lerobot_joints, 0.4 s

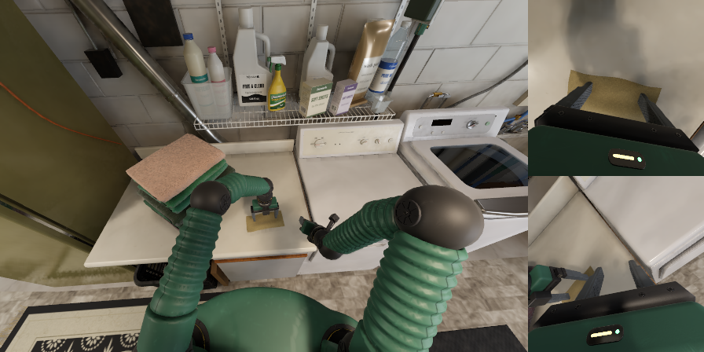R joints 18 31 20 146 9 -38 8, 479 -200 103, 67 4 -74, -26 -92 -29, 56. L joints -10 60 17 80 -21 42 45, 548 -3 14, 1 0 -100, 19 -98 0, 100. Torso joints 740. Base. Head 2 49. Camera 112 -26 838, 66 4 -75, 3 -100 -2
{"right_j1.pos": 18.1, "right_j2.pos": 30.9, "right_j3.pos": 20.3, "right_j4.pos": 146.4, "right_j5.pos": 9.3, "right_j6.pos": -38.4, "right_j7.pos": 7.6, "right_grip.pos": 51, "left_j1.pos": -9.6, "left_j2.pos": 60.0, "left_j3.pos": 17.0, "left_j4.pos": 79.8, "left_j5.pos": -21.1, "left_j6.pos": 42.4, "left_j7.pos": 44.9, "left_grip.pos": 91, "t1.pos": 740.3, "forward.pos": 0.0, "left.pos": 0.0, "turn_left.pos": 0.0, "pan.pos": 2.0, "tilt.pos": 48.9}

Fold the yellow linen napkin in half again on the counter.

{"right_j1.pos": 18.1, "right_j2.pos": 30.8, "right_j3.pos": 20.3, "right_j4.pos": 146.4, "right_j5.pos": 9.3, "right_j6.pos": -38.3, "right_j7.pos": 7.6, "right_grip.pos": 51, "left_j1.pos": -11.1, "left_j2.pos": 54.2, "left_j3.pos": 16.3, "left_j4.pos": 93.6, "left_j5.pos": -21.3, "left_j6.pos": 34.7, "left_j7.pos": 48.3, "left_grip.pos": 91, "t1.pos": 740.2, "forward.pos": 0.1, "left.pos": 0.0, "turn_left.pos": 0.0, "pan.pos": 2.0, "tilt.pos": 48.9}
